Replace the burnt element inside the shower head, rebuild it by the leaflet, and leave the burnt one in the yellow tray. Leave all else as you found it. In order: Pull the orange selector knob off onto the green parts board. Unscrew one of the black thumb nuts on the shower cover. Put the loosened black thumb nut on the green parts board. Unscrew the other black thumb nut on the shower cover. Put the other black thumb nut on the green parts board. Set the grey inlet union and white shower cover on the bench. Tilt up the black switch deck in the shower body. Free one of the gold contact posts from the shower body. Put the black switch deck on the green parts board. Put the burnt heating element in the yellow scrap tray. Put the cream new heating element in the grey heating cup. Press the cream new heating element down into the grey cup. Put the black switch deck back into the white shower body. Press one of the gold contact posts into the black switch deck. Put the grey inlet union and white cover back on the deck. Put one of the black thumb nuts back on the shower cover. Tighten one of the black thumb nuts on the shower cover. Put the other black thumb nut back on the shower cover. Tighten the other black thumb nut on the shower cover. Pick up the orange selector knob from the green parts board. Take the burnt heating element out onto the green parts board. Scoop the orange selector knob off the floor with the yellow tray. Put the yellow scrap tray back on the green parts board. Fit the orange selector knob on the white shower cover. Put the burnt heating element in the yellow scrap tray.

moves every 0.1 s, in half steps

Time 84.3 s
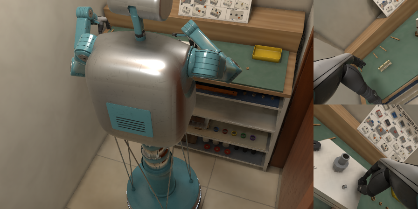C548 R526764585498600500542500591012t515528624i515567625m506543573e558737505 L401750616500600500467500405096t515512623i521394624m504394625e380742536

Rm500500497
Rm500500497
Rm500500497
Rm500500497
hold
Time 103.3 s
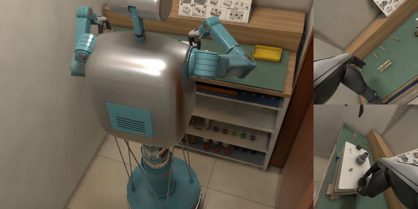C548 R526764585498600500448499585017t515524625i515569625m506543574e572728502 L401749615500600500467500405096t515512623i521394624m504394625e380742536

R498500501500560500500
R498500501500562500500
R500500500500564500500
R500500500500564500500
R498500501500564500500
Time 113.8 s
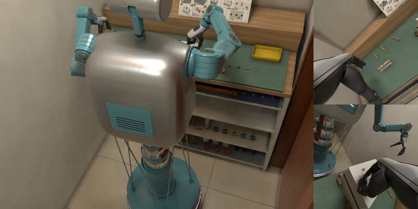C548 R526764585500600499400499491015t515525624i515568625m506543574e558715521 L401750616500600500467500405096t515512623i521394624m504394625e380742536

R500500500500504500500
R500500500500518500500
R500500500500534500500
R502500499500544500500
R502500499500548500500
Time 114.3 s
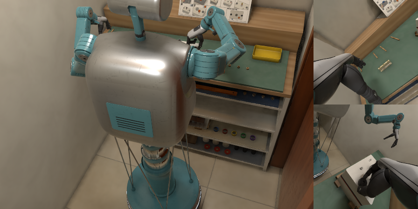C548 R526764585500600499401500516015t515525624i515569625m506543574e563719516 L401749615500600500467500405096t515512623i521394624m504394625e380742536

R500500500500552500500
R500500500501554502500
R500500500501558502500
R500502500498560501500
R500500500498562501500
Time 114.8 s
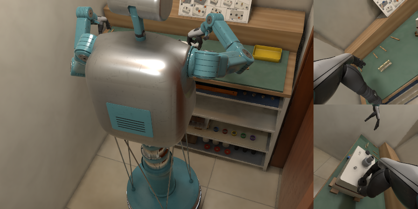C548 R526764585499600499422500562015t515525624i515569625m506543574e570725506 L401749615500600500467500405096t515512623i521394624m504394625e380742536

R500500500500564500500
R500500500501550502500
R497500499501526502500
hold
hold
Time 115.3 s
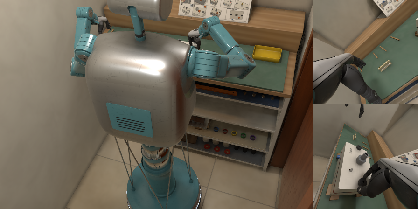C548 R526764585498600500442499582016t515525624i515569625m506543574e571729502 L401749615500600500467500405096t515512623i521394624m504394625e380742536

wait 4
Rt500505500i500495500
hold
Rt500505500i500495500
Rt500502499i500498499
Rt501506498i501494498m500500498
Rt501510497i501490497m500500497
Ri501489497
Rt501510498m500500497
Rm500500497
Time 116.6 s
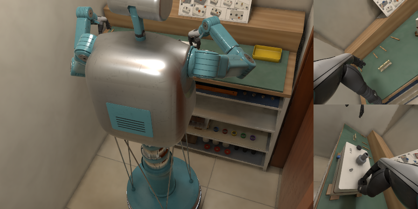C548 R526764585498600500442499582011t515528624i515566625m506543571e571729502 L401750616500600500467500405096t515512623i521394624m504394625e380742536

Rm500500497
Rm500500497
hold
Rm500500497
hold
Rm500500497
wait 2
Rm500501498
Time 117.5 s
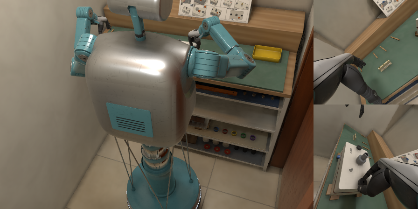C548 R526764585498600500442499582011t515528624i515566625m506544563e571729502 L401750616500600500467500405096t515512623i521394624m504394625e380742536

hold
hold
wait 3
R502500499500488500500
R502500499500464500500
R500500500500446500500
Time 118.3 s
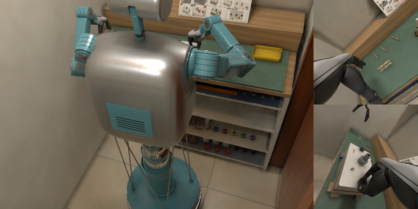C548 R526764585498600500430499571011t516528624i515566625m506544563e571728503 L401750616500600500467500405096t515512623i521394624m504394625e380742536

R500500500500440500500
R500500500500440500500
R500500500500440500500
R500500500502442499500
R500500500502446499500
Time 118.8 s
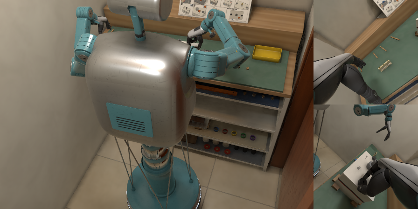C548 R526764585499600499404499526011t516528624i515566625m506544563e566722512 L401750616500600500467500405096t515512623i521394624m504394625e380742536

R500500500500450500500
R500500500499452498500
R500500500499456498500
R500500500500470500500
R500500500500486500500
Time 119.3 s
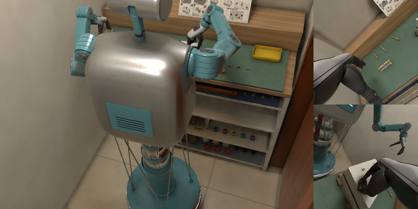C548 R526764585499600499400499492012t516528624i515566625m506544562e558715521 L401750616500600500467500405096t515512623i521394624m504394625e380742536

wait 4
R500498500
Rt499510497m500501500
hold
R500496500
hold
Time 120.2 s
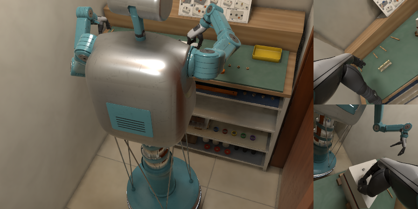C548 R526764585499600499400499491012t515528624i515566625m506545562e557715521 L401750616500600500467500405096t515512623i521394624m504394625e380742536

R500500500
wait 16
R500500500t500506499i501493499
Rt500501500i500498500
Rt500499500i500501500
Rt500499500i500501500
Rt500499500i500502500
hold
Rt500499500
hold
hold
Rm500499504
Rt500499500m500499506
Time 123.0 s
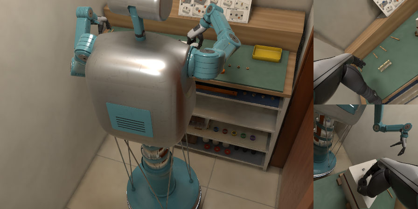C548 R526764585499600499400499491016t515526624i515569626m506545563e557715521 L401750616500600500467500405096t515512623i521394624m504394625e380742536

hold
Rm500500505
Rm500501504
hold
Rm500500502
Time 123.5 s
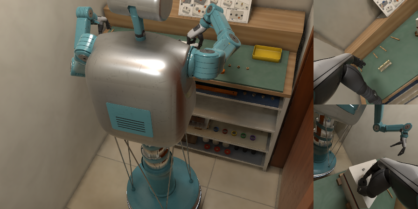C548 R526764585499600499400499491017t515525624i515569626m506545571e557715521 L401750616500600500467500405096t515512623i521394624m504394625e380742536

Rm500500502
hold
Rm500500502
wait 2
R500500500500514500500m500499501
R500500500500532500500
R502500499500542500500
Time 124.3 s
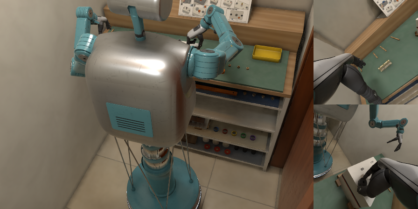C548 R526764585499600499400500505016t515525624i515569626m507543574e560717519 L401750616500600500467500405096t515512623i521394624m504394625e380742536

R500500500500546500500
R500500500500550500500
R500500500501554502500
R500500500501556502500
R500502500498558501500
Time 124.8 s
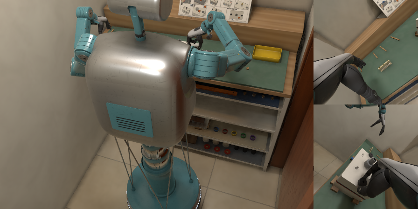C548 R526764585499600499413499550016t515525624i515569626m507543574e568724509 L401749615500600500467500405096t515512623i521394624m504394625e380742536

R500500500498562501500
R500500500500564500500
R500500500501564502500
R500500500501562502500
R500500500500562500500
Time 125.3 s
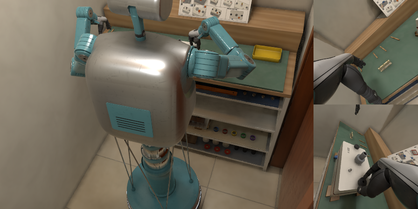C548 R527764585498600500453499588016t515525624i515569626m507543574e571729501 L401749615500600500467500405096t515512623i521394624m504394625e380742536

R500500500500562500500
R497500499500562500500
R498500501500562500500
R498500501500562500500
R500500500500564500500
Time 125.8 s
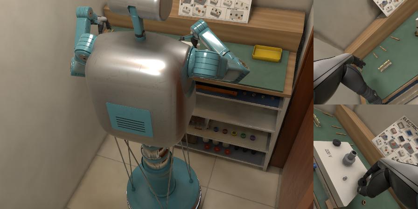C548 R526764585498600501507499600016t515525624i515569626m507543574e566735501 L401750616500600500467500405096t515512623i521394624m504394625e380742536

R500500500500564500500
R498500501500562500500
R498500501500542500500
hold
hold
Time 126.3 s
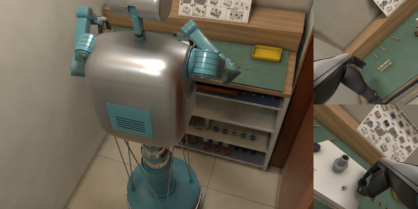C548 R526764585498600502542499591016t515525624i515569626m507543574e557738504 L401750616500600500467500405096t515512623i521394624m504394625e380742536

hold
hold
R502502499
hold
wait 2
Rt500505500i500494500
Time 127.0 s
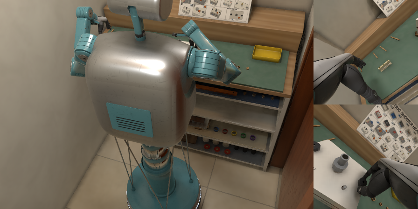C548 R527764585498600502542499591016t515525624i515569626m507543574e557738504 L401750616500600500467500405096t515512623i521394624m504394625e380742536

hold
Ri501494500
Rt500502499i501496499
R500500500t500506499i501493498m500500498
Rt501510497i502489496m500500497
Rt501511497
Rt501512497i502488497m500500497
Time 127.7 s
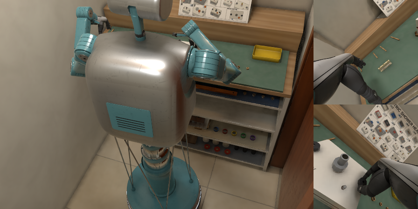C548 R527764585498600502542499591011t516528624i516565625m507543571e557738504 L401750616500600500467500405096t515512623i521394624m504394625e380742536

Rm500500497
Rm500500497
Rm500500497
hold
Rm500500497
hold
Rm500500497
hold
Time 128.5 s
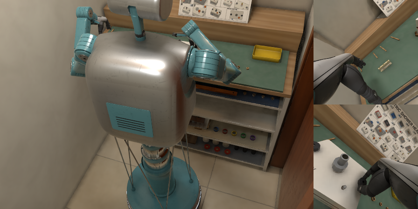C548 R527764585498600502542499591011t516528624i516565626m507544565e557738504 L401749616500600500467500405096t515512623i521394624m504394625e380742536

hold
Rm500501498
hold
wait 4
R498500501500486500500
R498500501500458500500
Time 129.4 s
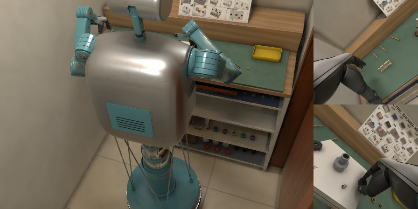C548 R527764585498600501535499594012t515528624i515565626m507545562e558738504 L401750616500600500467500405096t515512623i521394624m504394625e380742536

R500498500500434500500
R500498500500426500500
R500500500500432500500
R500500500500438500500
R500500500500440500500
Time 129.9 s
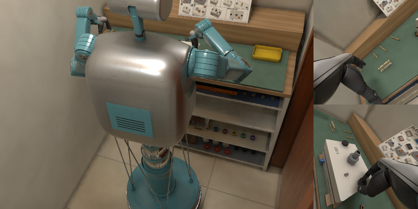C548 R526764585498600500476499597012t515528624i515565626m507545562e568733500 L401749615500600500467500405096t515512623i521394624m504394625e380742536

R500500500500440500500
R500498500500442500500
R500498500500444500500
R500500500500444500500
R500500500500442500500
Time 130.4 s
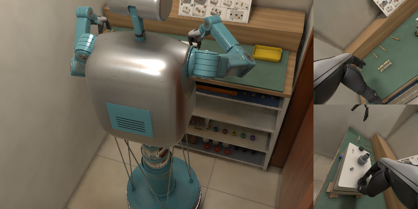C548 R526764585499600500431499573012t516528624i516565626m507545562e571728503 L401750615500600500467500405096t515512623i521394624m504394625e380742536

R499500498500438500500
R499500498500436500500
R500500500500436500500
R500500500500442500500
R499500498500448500500
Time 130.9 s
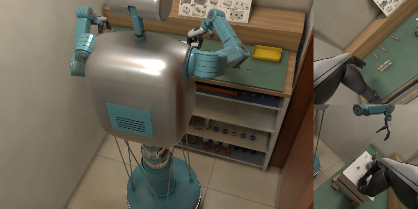C548 R526764585498600499404499527012t516528624i515565626m507545562e566722512 L401750616500600500467500405096t515512623i521394624m504394625e380742536

R499500498500452500500
R500498500499454498500
R500498500501454497500
R500498500502466499500
R500500500500484500500
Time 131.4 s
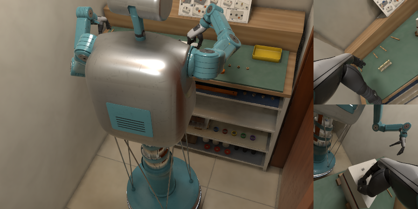C548 R526764585499600499400499491012t516528624i515565626m507545562e558715521 L401750616500600500467500405096t515512623i521394624m504394625e380742536

hold
hold
R500500500500500500500
hold
R500498500
hold
hold
R500496500
hold
R500500500
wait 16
R500500500t500508498i501492498
Rt500502500i500498500
Rt500499500i500501500
Rt500499500i500501500
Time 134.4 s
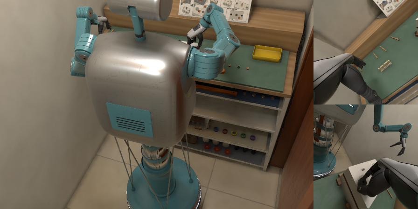C548 R526764585499600499400499491014t515526625i515567626m507545562e557715522 L401749615500600500467500405096t515512623i521394624m504394625e380742536

Rt500498500i500502500
Rt500498500i500502500
Rt500497500i500502500
Rt500499500i500502500m500500502
Rm500499506
Rt500501500
Ri500500499m499500506
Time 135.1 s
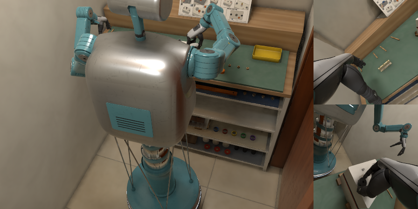C548 R526764585499600499400499491017t515524624i515570626m507543568e557715522 L401750616500600500467500405096t515512623i521394624m504394625e380742536

Rm499500506
hold
hold
Rm500500502
hold
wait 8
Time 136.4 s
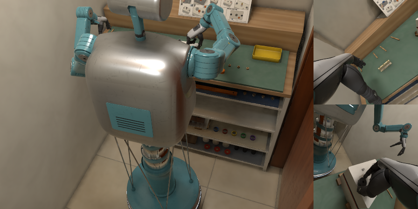C548 R526764585499600499400499491017t515525624i515570625m506543574e557715522 L401750616500600500467500405096t515512623i521394624m504394625e380742536

R499500498500510500500
R499500498500526500500
R502500499500540500500
R502500499500544500500
R500500500500546500500
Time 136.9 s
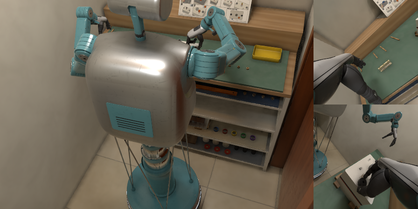C548 R526764585499600499402499519017t515525624i515570625m506543574e563720516 L401749615500600500467500405096t515512623i521394624m504394625e380742536

R500500500500550500500
R502500499501554502500
R502500499501556502500
R500500500499558503500
R500500500498562501500
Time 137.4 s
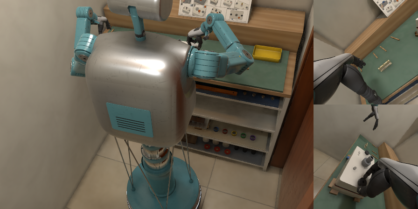C548 R526764585498600499423499563017t515525624i515570625m506543574e570726506 L401749615500600500467500405096t515512623i521394624m504394625e380742536

R500502500500564500500
R499500498500546500500
R497500499501522502500
R500500500
hold
hold
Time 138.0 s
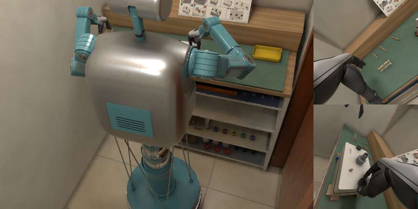C548 R526764585497600500443498582017t515525624i515570625m506543574e571729502 L401750616500600500467500405096t515512623i521394624m504394625e380742536

R501500502
hold
R500500500
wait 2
Rt500501500
Rt500505500i500496500
hold
Rt500505500
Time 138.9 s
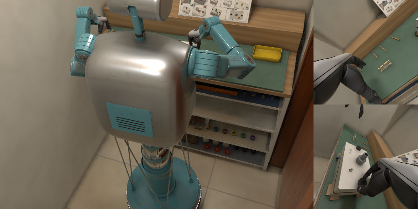C548 R526764585497600500442499582013t516527625i515568625m506543574e571729502 L401749615500600500467500405096t515512623i521394624m504394625e380742536

Rt499500500
Rt500504499i500497499
Rt500508497i500493498m500500498
Rt501512497i501490498m500500497
Ri501491498m500500497
Rm500500497
Rm500500497
Rm500500497
Rm500500497
hold
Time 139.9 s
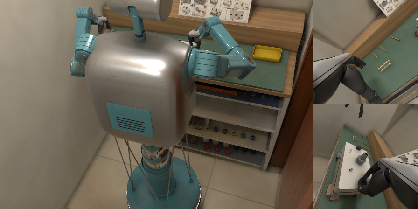C548 R526764585497600500442499582011t516529624i515566625m506543567e571729502 L401749615500600500467500405096t515512623i521394624m504394625e380742536

Rm500500497
hold
hold
Rm500501498
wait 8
R500500500500492500500
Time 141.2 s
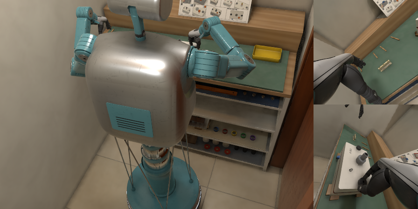C548 R526764585497600500442499581011t516529624i515566625m506544563e571729502 L401749615500600500467500405096t515512623i521394624m504394625e380742536

R500500500500470500500
R501500502499450498500
R501500502500442500500
R500500500500442500500
R500500500500442500500
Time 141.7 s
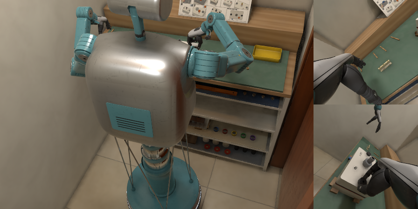C548 R526764585498600499413499549011t516529624i515566625m506544563e569725507 L401749615500600500467500405096t515512623i521394624m504394625e380742536

R500500500500442500500
R500500500500444500500
R498500501502450499500
R498500501502454499500
R500500500499454498500
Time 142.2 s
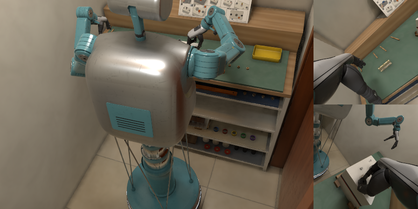C548 R526764585498600499400498505011t516529624i515566625m506544563e562719517 L401749615500600500467500405096t515512623i521394624m504394625e380742536

R498500501499462498500t499509498m500501499
R498500501500478500500
hold
R500500500
hold
hold
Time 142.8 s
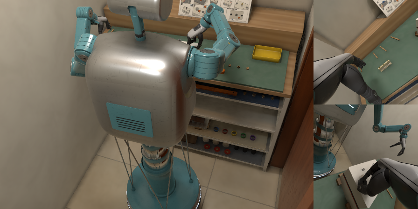C548 R526764585498600499400498491012t516528625i515566625m506545563e557715522 L401749615500600500467500405096t515512623i521394624m504394625e380742536

hold
R500498500
hold
hold
R500498500
R503496501
hold
R500500500
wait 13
R500500500
hold
hold
Rt500505499i501495499
Rt500501500i500499500
Rt500499500i500501500
Rt500498500i500502500
Rt500498500i500502500
hold
Rt500499500m500500501
Rt499498500i500499500m500499505
